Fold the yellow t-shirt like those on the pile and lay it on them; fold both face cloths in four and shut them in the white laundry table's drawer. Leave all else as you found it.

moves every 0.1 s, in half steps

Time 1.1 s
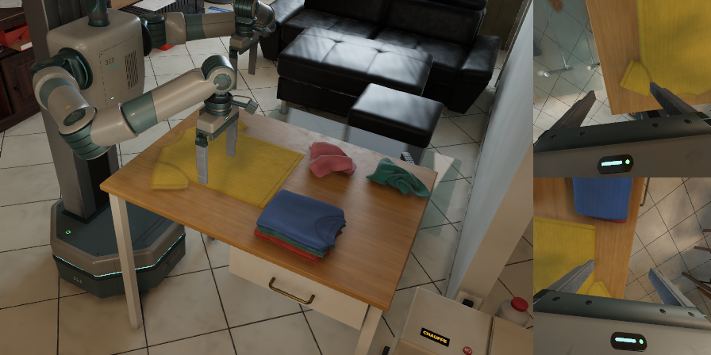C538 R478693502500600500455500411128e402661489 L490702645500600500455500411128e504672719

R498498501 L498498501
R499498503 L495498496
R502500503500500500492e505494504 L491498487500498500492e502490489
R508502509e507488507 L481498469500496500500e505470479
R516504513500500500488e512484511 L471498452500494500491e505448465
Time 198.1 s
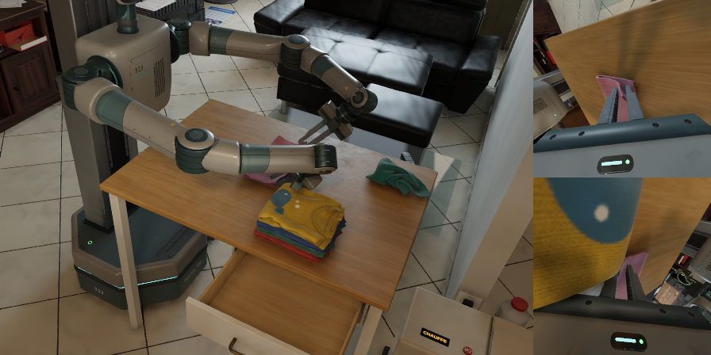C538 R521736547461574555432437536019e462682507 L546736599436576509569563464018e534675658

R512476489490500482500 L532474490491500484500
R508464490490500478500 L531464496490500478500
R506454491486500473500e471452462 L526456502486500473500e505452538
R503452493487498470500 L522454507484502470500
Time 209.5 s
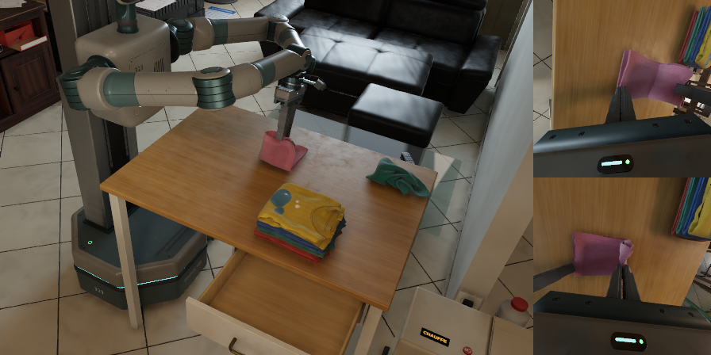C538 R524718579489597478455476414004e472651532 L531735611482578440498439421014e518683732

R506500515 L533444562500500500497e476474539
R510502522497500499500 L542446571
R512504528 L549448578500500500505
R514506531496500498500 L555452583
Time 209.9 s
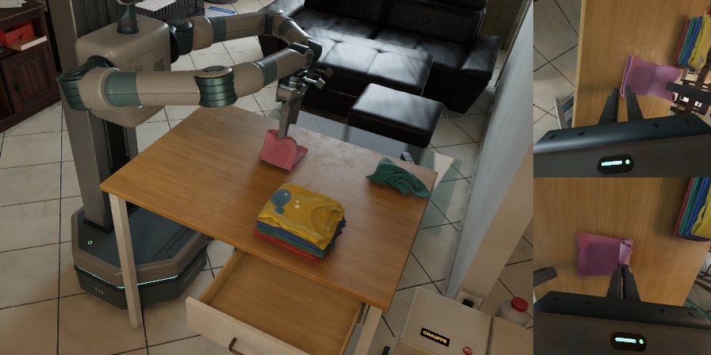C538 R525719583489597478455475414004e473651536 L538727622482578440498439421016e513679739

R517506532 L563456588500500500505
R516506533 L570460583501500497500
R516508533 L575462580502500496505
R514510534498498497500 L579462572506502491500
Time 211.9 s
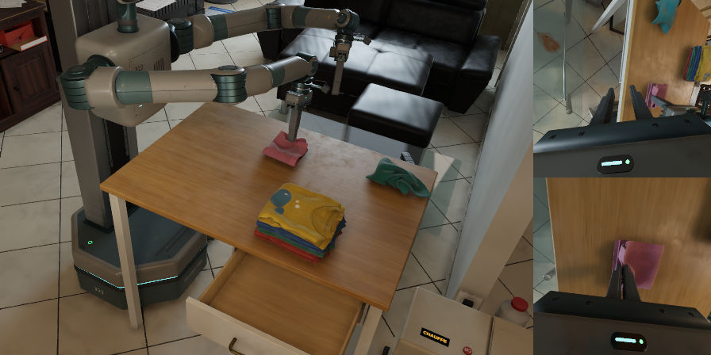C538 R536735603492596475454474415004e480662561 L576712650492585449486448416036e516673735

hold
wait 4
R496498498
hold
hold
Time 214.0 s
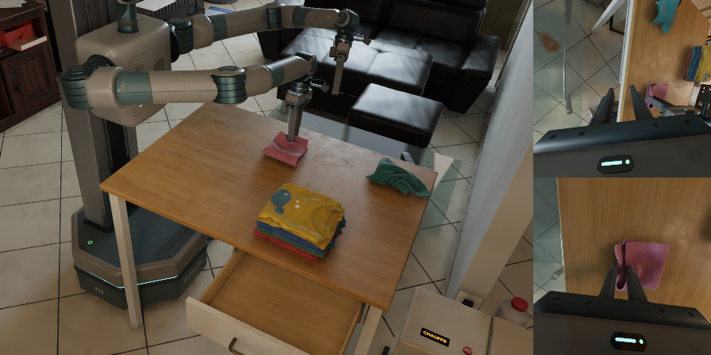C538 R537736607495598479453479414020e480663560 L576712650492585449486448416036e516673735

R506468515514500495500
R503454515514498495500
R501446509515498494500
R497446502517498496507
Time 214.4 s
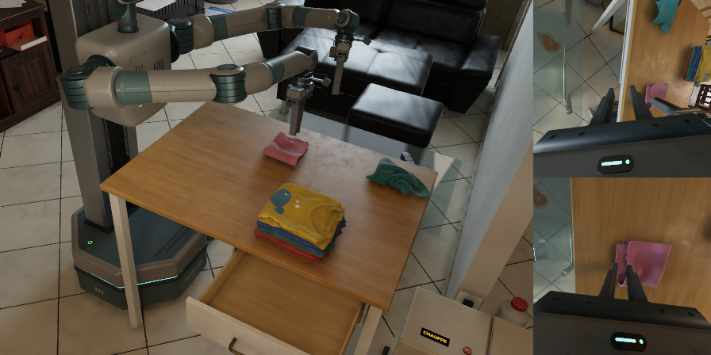C538 R538730609497599486453486413020e479660558 L576712650492585449486448416036e516673735

R491454487517500496500
R485462471517500496503
R477470455517500496500
R471476444517500496503
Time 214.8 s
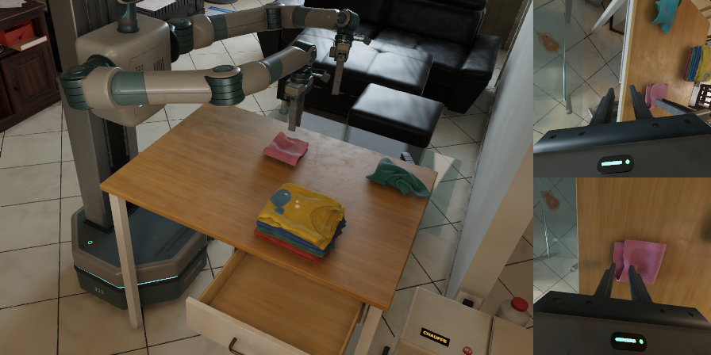C538 R537723606500600495453495412030e478657547 L576712650492585449486448416036e516673735

R467480435517500496500
R465486432517500496500
R466490436517500496500
R466498441517500496507
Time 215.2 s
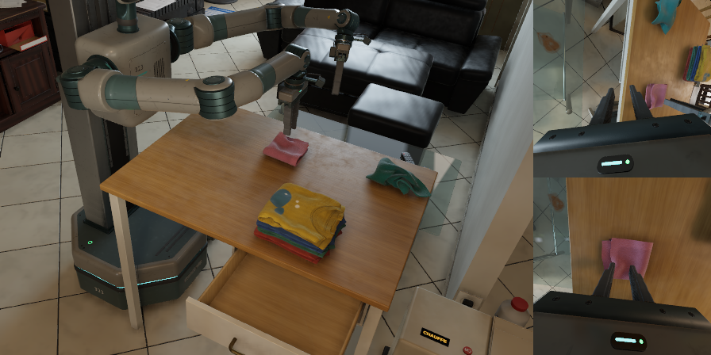C538 R532721595503600504454505412033e473657529 L576712650492585449486448416036e516673735

R471504447517500496500
R473510451514500495500
R474518452514500495500
R473524453511500495500
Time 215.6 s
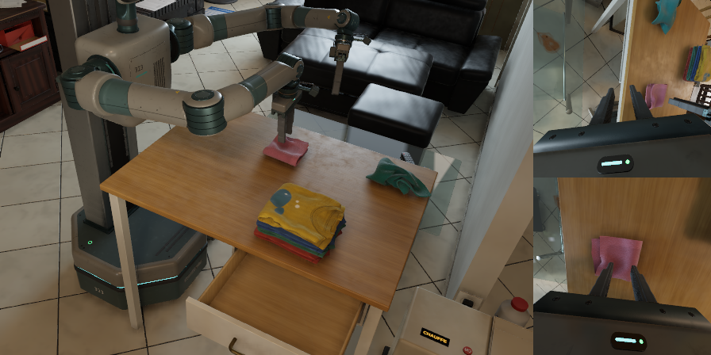C538 R528722587506599512454513412040e467661516 L576712650492585449486448416036e516673735

R475526457511500495500
R479526463509500496505e468524447
R485522471508500497500
R489516481
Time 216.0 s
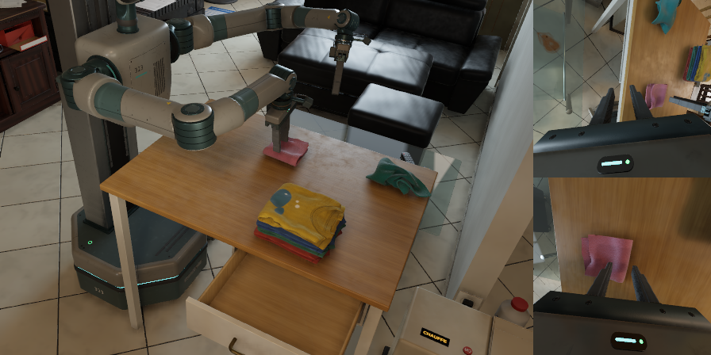C538 R525727581508598518454519413045e462665506 L576712650492585449486448416036e516673735

R493508490503500498500
hold
R498500497
R499498498500500500500
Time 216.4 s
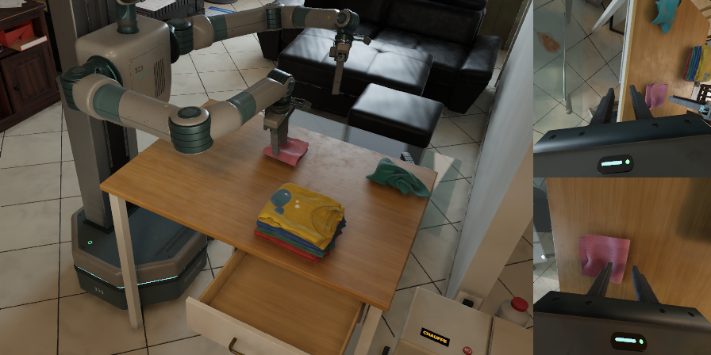C538 R524728580509598519454521414045e460666504 L576712650492585449486448416036e516673735

hold
R497498499
R497500499
R497504499502498499500
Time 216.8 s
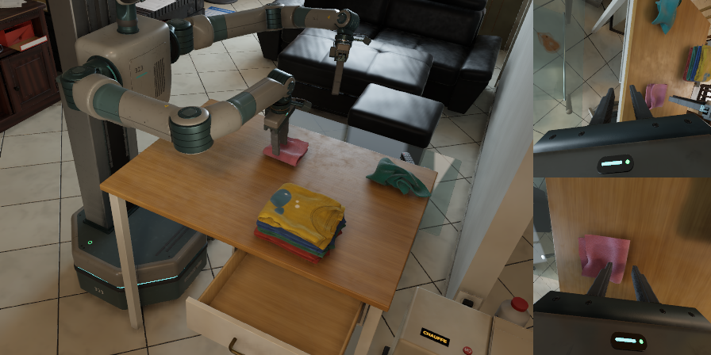C538 R524728580509598519454521414045e460666505 L576712650492585449486448416036e516673735

R499510498
R500520500503496498500
R501524502505496497500
R502528503505494497500
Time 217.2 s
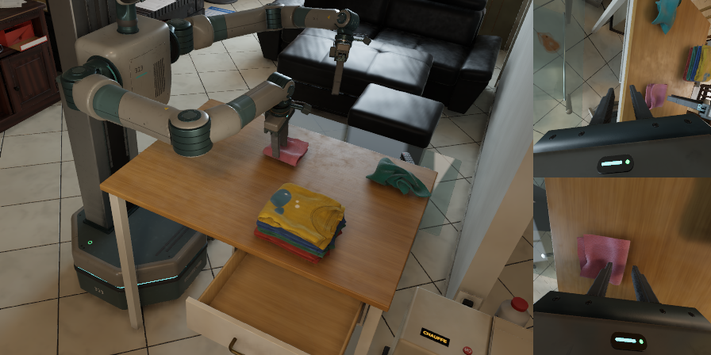C538 R524731580510597520456522413045e460668504 L576712650492585449486448416036e516673735

R502528503504494495506
R501530504504494495500
R499530503502496496497
R498528501
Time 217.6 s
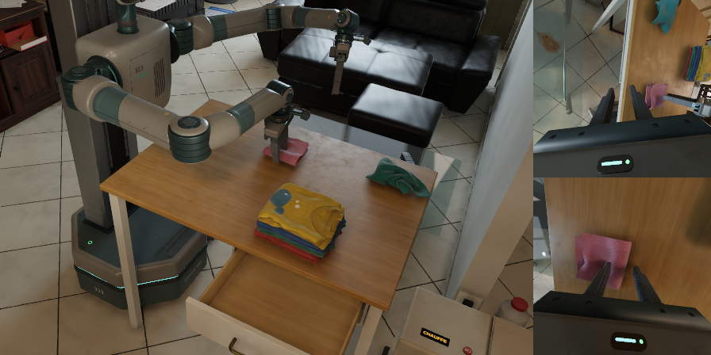C538 R525736581511597523459525412048e460672503 L576712650492585449486448416036e516673735

R499526498
R498522501502500499500
R498514501
hold
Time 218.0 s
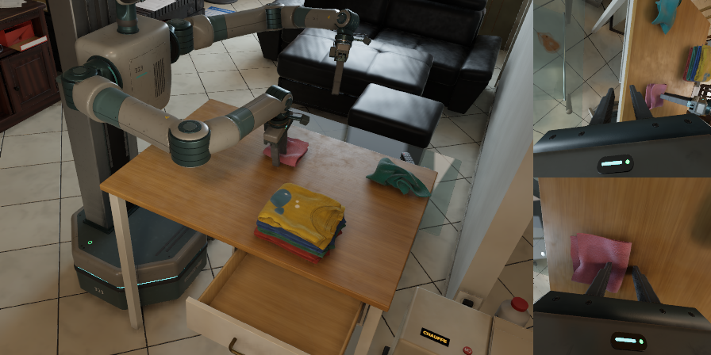C538 R525740581511597523460526412049e460675502 L576712650492585449486448416036e516673735

R497502499
hold
hold
R497500499500500500495
R498500501500500500490
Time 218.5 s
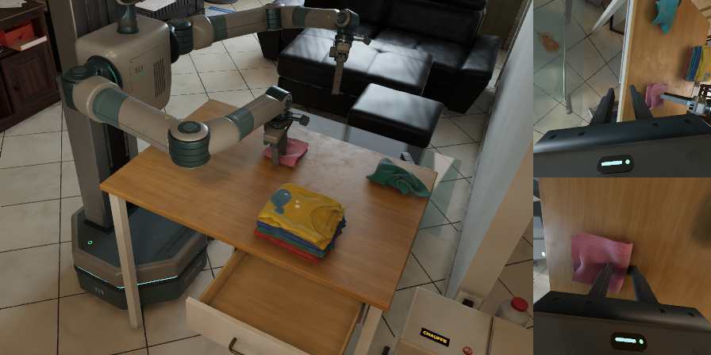C538 R525740581512596524460526412039e459675502 L576712650492585449486448416036e516673735

hold
R499500503498500501495
hold
R499500503498500501494
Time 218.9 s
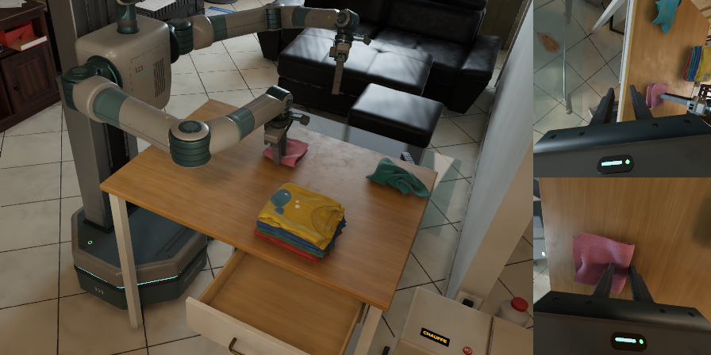C538 R525740581511597523460526412029e460675503 L576712650492585449486448416036e516673735

hold
R498500501500500500495
R499500503
R499502503500500500494
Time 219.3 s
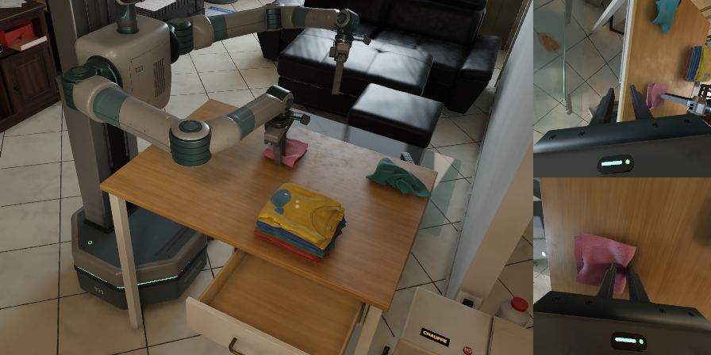C538 R526739582512597524459526412020e460675503 L576712650492585449486448416036e516673735

R498502504
R498502504500500500494
R498504504 L498498501
R498504504500500500494
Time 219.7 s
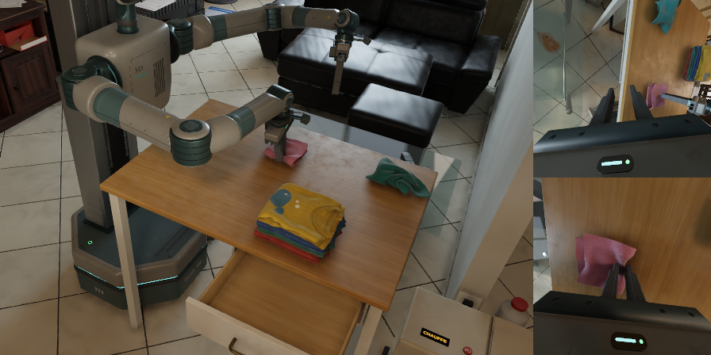C538 R526739582512596524459526412012e460675504 L576712650492585449486448416036e516673735

R499504506
R499504506498500501494
R501506504
R502506503498500501495
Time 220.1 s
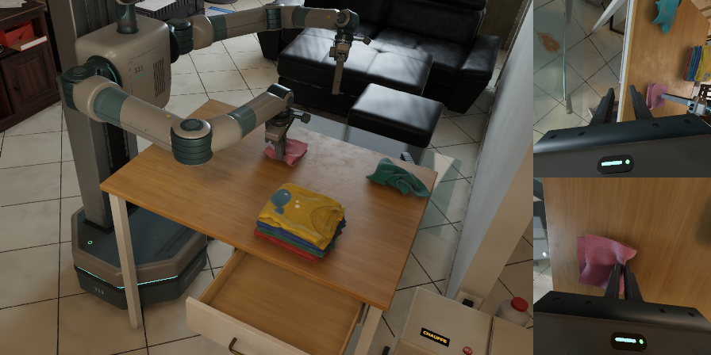C538 R526739583511597523459526412009e461674504 L576712650492585449486448416036e516673735

R502506503500500500495
hold
R499508503
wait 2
R498504501
R499500503
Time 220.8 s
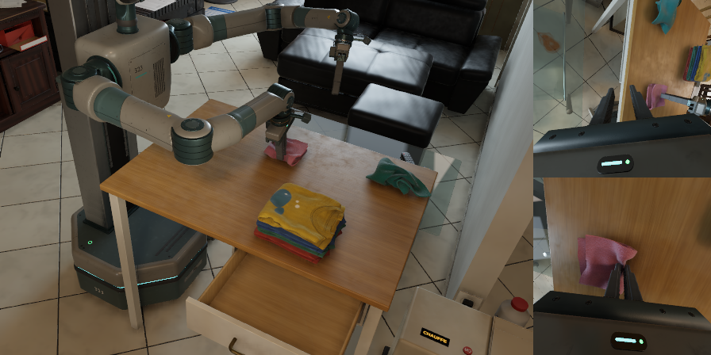C538 R527739583512597523459526412009e461674505 L576712650492585449486448416036e516673735

R498492501
R498482501
R496470501502500499500
R494458502
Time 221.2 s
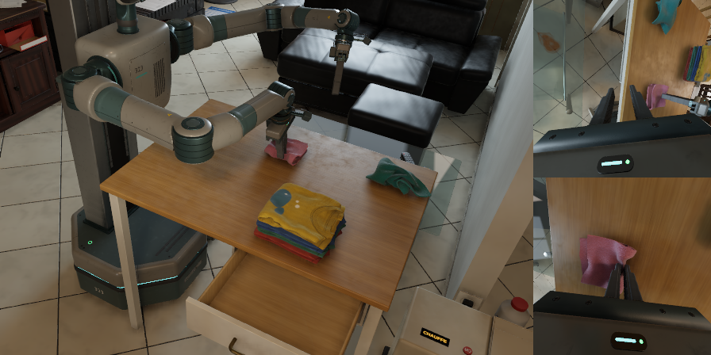C538 R527737584511597523459526412008e461673505 L576712650492585449486448416036e516673735

R491446501504502499500
R491436501504502499500
R490430500504504499500
R492428498504504499500
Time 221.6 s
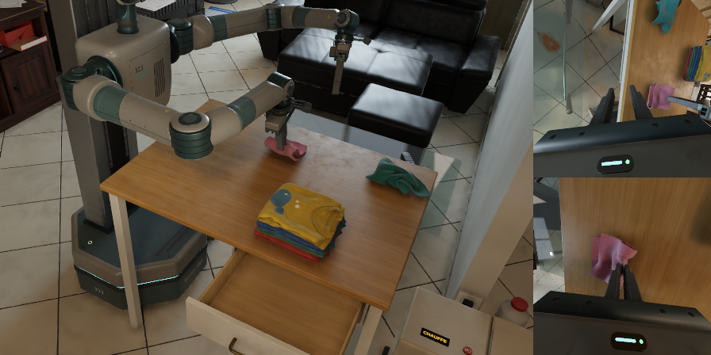C538 R526728584512596525459528413008e460669504 L576712650492585449486448416036e516673735

R493428497506504498500
R495428496506504498500
R493432493506510498500
R486440487503516498500
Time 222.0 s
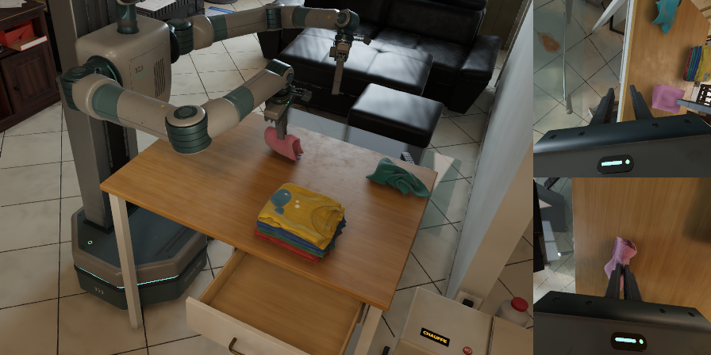C538 R525717583514595527456531415008e459664503 L576712650492585449486448416036e516673735

R481442479502520499500
R474442469502524499500
R462442456502524499500e459458462
R453444443502526499500
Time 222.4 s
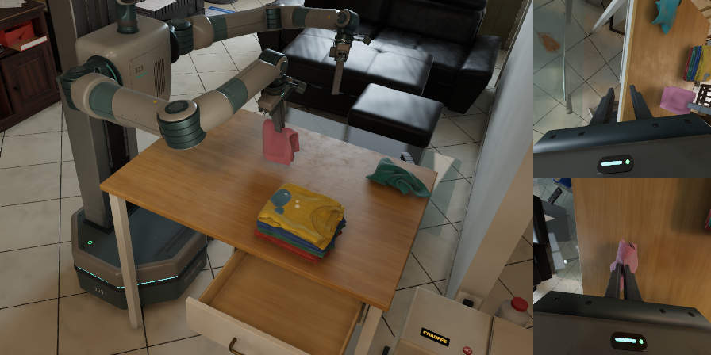C538 R522708579518595526447532421008e454658498 L576712650492585449486448416036e516673735

R444448427502526499500
R441452414503526501500
R437456405503526501500
R435458399503526501500
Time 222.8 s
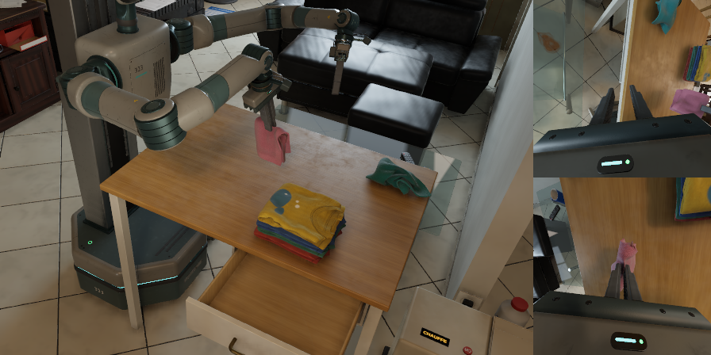C538 R513700567522594525437533430008e443653488 L576712650492585449486448416036e516673735

R430462398500526500500
R430466398500526500500
R433472400500526500500e404490442
R440478403502526499500
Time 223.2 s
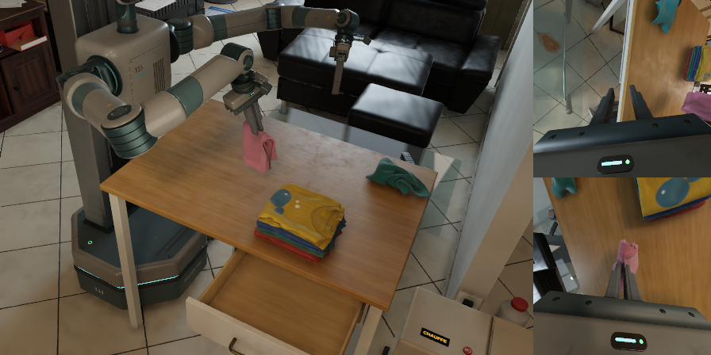C538 R503695551526594522428534440007e427651477 L576712650492585449486448416036e516673735

R445484407503528501500
R448490407501528502500
R452492406500530500500
R455496403500532500500
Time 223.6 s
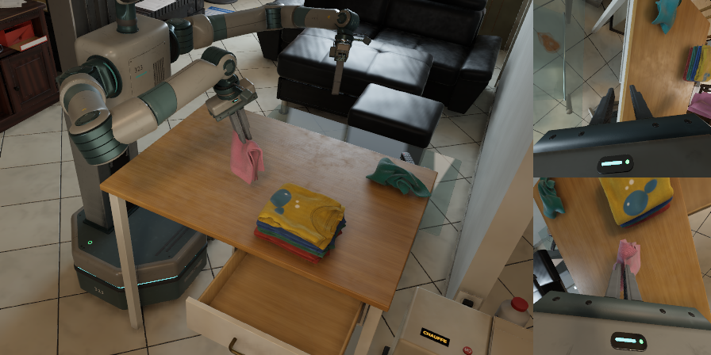C538 R495693536529594518420535451007e413652470 L576712650492585449486448416036e516673735

R456496397499534498500
R454498391500534500500e412512471
R457498389500534500500e411512474
R460498386502534499500e415512479
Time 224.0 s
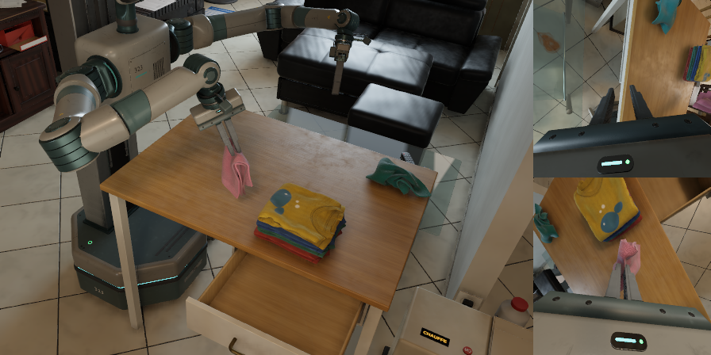C538 R488693519533594513412535467007e399654465 L576712650492585449486448416036e516673735

R463496387501534497500
R465496386499534498500
R469496388499534498500
R473496390499534498500
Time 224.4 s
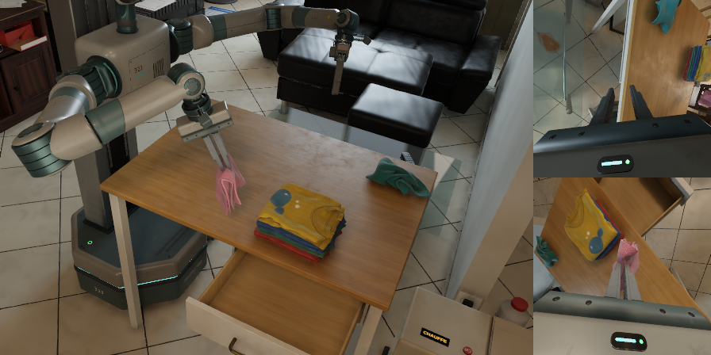C538 R483692501536593507408536483007e386657462 L576712650492585449486448416036e516673735

R476496395500534500500
R478496398500534500500
R486496405499534498500
R490498412499534498500e474502498
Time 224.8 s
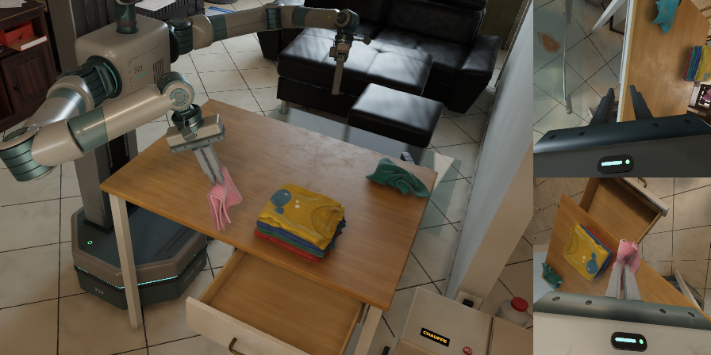C538 R480692485537593501407537500007e379659461 L576712650492585449486448416036e516673735

R497498422499532498500
R502498428499530498500
R511502432499526498500
R521508432499524498500
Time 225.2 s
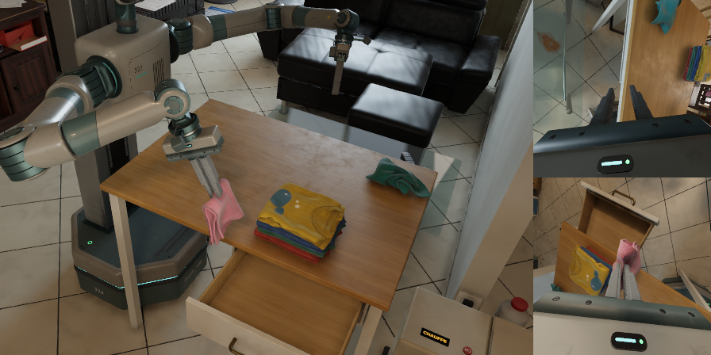C538 R480692473537593494408537515007e377659461 L576712650492585449486448416036e516673735

R532514430498522497500
R542520430498522497500
R549524430498522497500
R555528433499520498500
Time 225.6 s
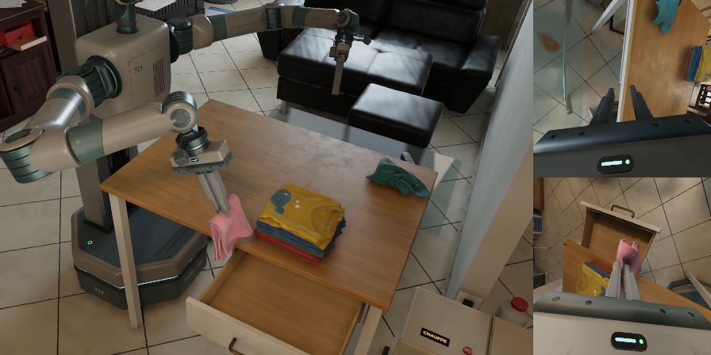C538 R486695461537592490411538526006e381660461 L576712650492586449486448416036e516673735

R558528436499518498500
R558526440498518497500
R556526447498516497500e551504506
R551524455498514497500e546504507
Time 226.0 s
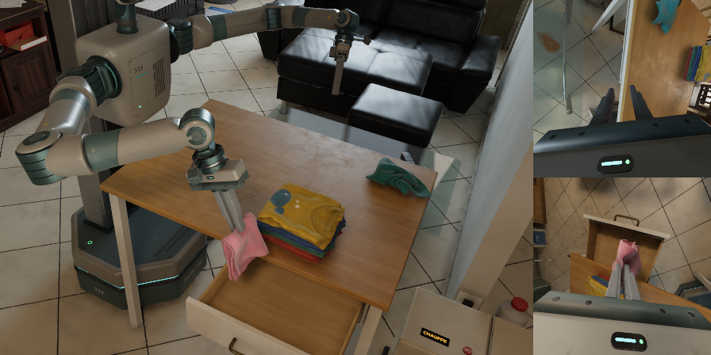C538 R495700452536592486414539534006e389661462 L576712650492586449486448416036e516673735

R545520464498512497500e542500508
R540518470499512498500
R535514476499510498500
R531510481499508498500
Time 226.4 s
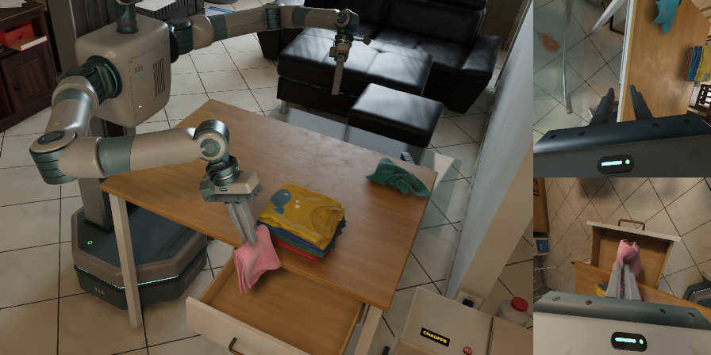C538 R503703446536592483417540539006e396661463 L576712650492586449486448416036e516673735

R523508487
R513504491499504498500
R507502495
hold
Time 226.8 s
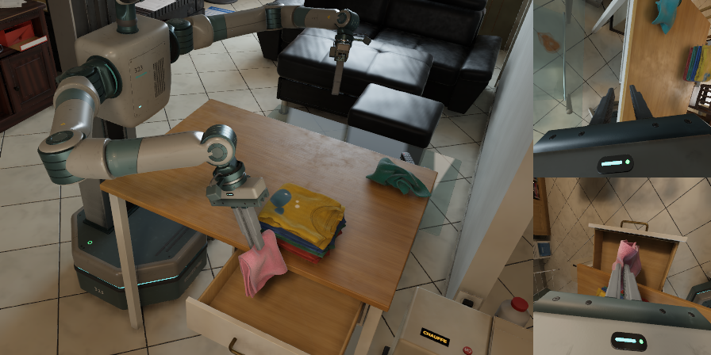C538 R506704444536592482418540541006e399661464 L576712650492586449486448416036e516673735

hold
hold
hold
hold
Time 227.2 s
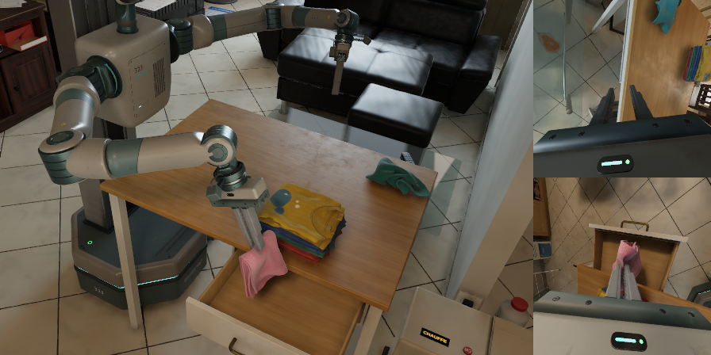C538 R506705444536592482418540541006e399661464 L576712650492585449486448416036e516673735

R498496501
hold
hold
R504498499499502496500
R514498495497500492500
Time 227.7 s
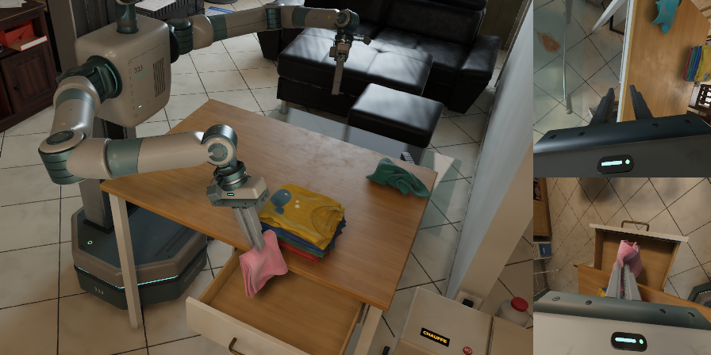C538 R507704444537591482419541541006e399661464 L576712650492585449486448416036e516673735

R526500489493500486500
R539500486491498480500
R548506481487498475500
R556512479487498470500
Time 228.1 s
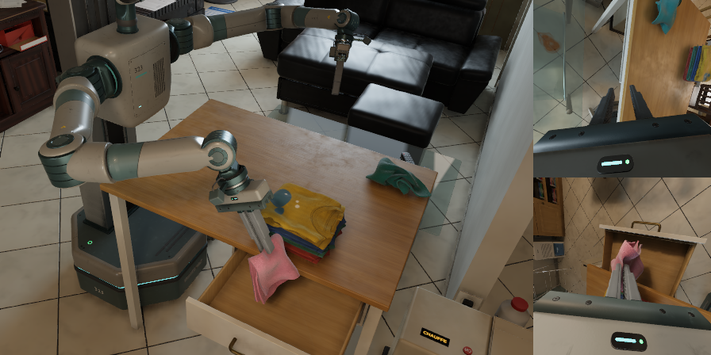C538 R513705442546586478423551538006e398663463 L576712650492585449486448416036e516673735

R560518478484498467500
R560522478483496465500
R559526476483496465500
R556530476483496465500
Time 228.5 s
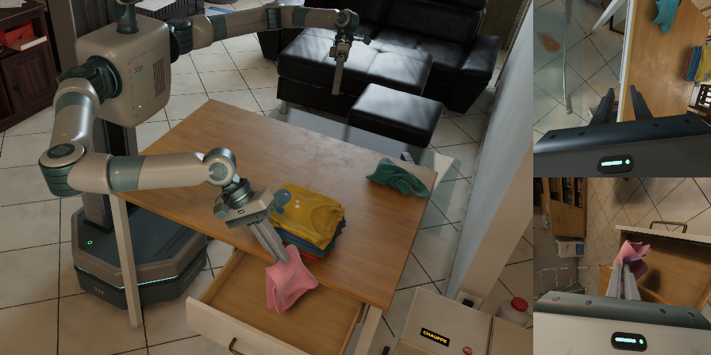C538 R523709438561574472433567532006e397669463 L576712650492585449486448416036e516673735

R553536475483498465500
R552544476485500464500
R549552476485500464500
R545558477485500464500
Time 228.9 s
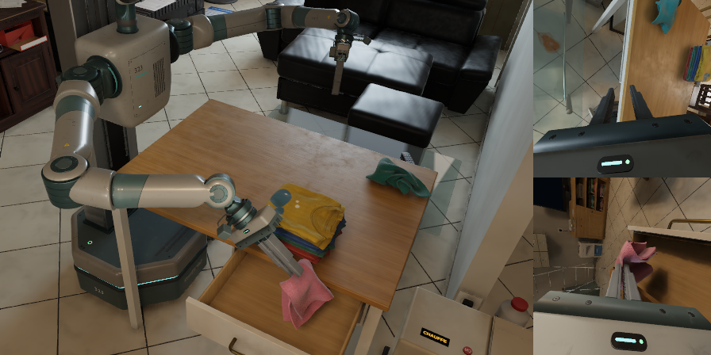C538 R531716434573559466446581525005e397677462 L576712650492585449486448416036e516673735

R540558480484500467500
R536556485487500470500
R529544490490500478500
R522534492491500484500
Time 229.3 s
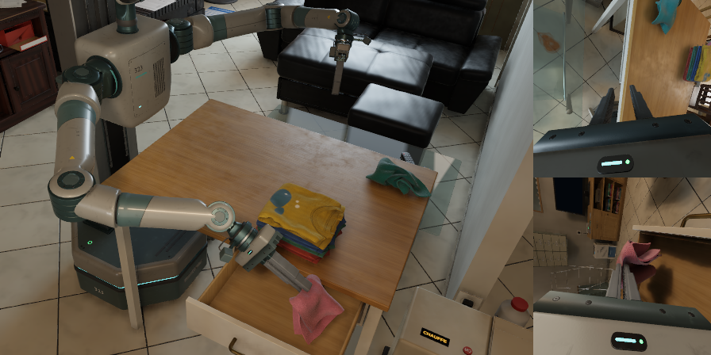C538 R537725431581545463459589520005e397688463 L576712650492586449486448416036e516673735

hold
R503508498
hold
hold
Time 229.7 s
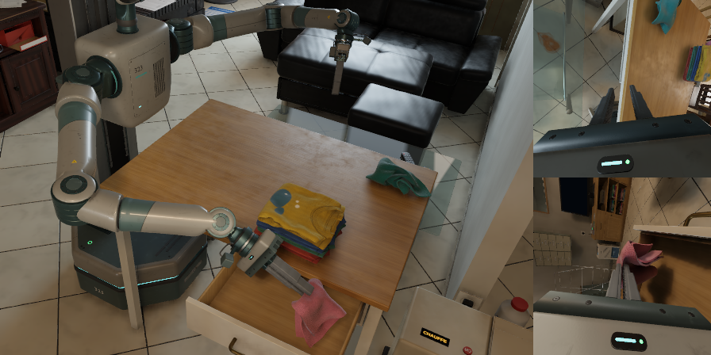C538 R538727431582543462461590518005e398691464 L576712650492585449486448416036e516673735

R498498501499498498500
hold
hold
hold
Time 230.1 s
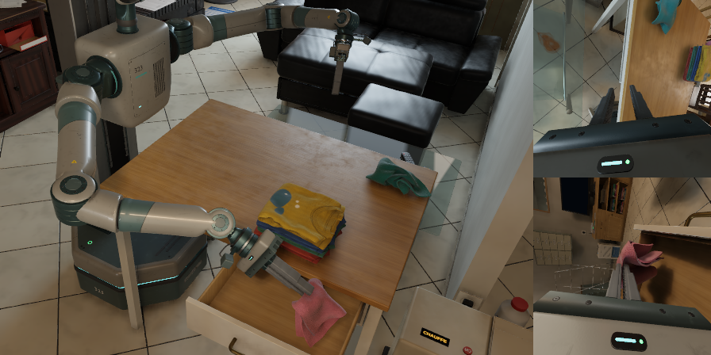C538 R538727431583542462462591517005e398691464 L576712650492585449486448416036e516673735

hold
hold
hold
hold
R505498497
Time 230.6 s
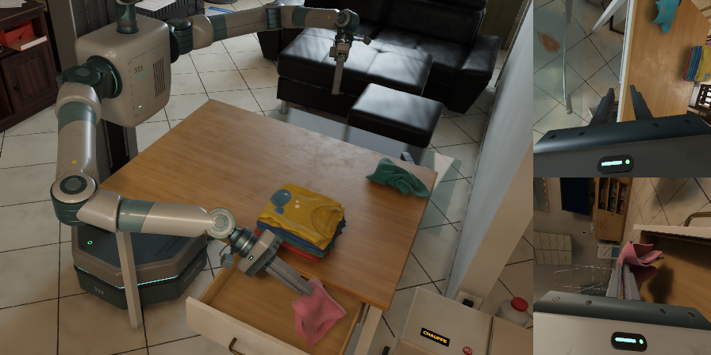C538 R538727431582542462462591517005e398691464 L576712650492585449486448416036e516673735

R513498494
R526498489e537492508
R537500487
R546502485
